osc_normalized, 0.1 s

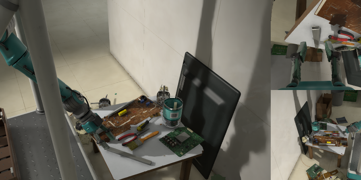R 500 -165 52, 42 -51 -75, 77 64 0, 45. Camera 231 -943 953, 36 71 -61, 89 -45 0

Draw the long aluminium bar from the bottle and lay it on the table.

[-0.004, 0.005, 0.111, 0.000, 0.000, 0.000, 0.06]
